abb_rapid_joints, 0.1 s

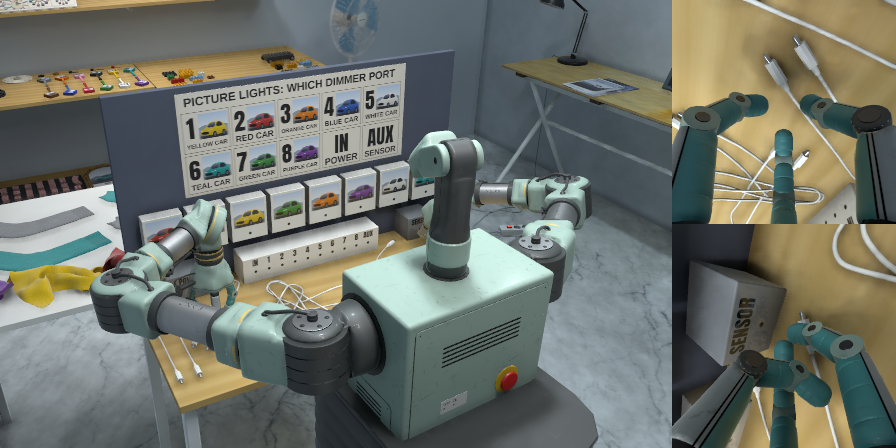R joints 85 62 -98 90 -145 62 46, 635 -470 43, 60 -20 -77, -73 25 -63, 16, tips 0 28 102, 11 5 147, -7 4 146. L joints 85 37 -85 93 -131 113 67, 533 194 57, 0 0 -100, 68 73 0, 32, tips 0 25 146, 21 -12 146, -21 -12 147. Torso joints 287. Base. Camera -626 583 924, 76 -45 -47, -51 -86 0
T_ROB_R: MoveAbsJ [85.2,62.1,-98.5,90.3,-144.6,62.5,45.9], vmax, fine, tool0;
T_ROB_R: g_MoveTo 16.3;
T_ROB_R: Set_thumb [0.0,28.3,102.0];
T_ROB_R: Set_index [11.1,5.2,146.9];
T_ROB_R: Set_middle [-6.8,3.9,146.4];
T_ROB_L: MoveAbsJ [85.0,36.5,-85.0,93.3,-131.0,112.7,66.5], vmax, fine, tool0;
T_ROB_L: g_MoveTo 32.4;
T_ROB_L: Set_thumb [0.0,24.5,146.5];
T_ROB_L: Set_index [20.7,-12.1,146.4];
T_ROB_L: Set_middle [-20.7,-12.3,146.9];
Set_torso [287.5];
Set_base [0.0,0.0,0.0];

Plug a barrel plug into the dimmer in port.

T_ROB_R: MoveAbsJ [85.4,59.2,-99.0,90.4,-151.3,71.7,55.1], vmax, fine, tool0;
T_ROB_R: g_MoveTo 16.2;
T_ROB_R: Set_thumb [0.0,28.1,101.6];
T_ROB_R: Set_index [10.7,5.8,146.5];
T_ROB_R: Set_middle [-6.9,3.8,146.4];
T_ROB_L: g_MoveTo 33.4;
T_ROB_L: Set_thumb [0.0,24.4,147.0];
T_ROB_L: Set_index [20.9,-12.1,146.3];
T_ROB_L: Set_middle [-21.4,-12.6,146.6];
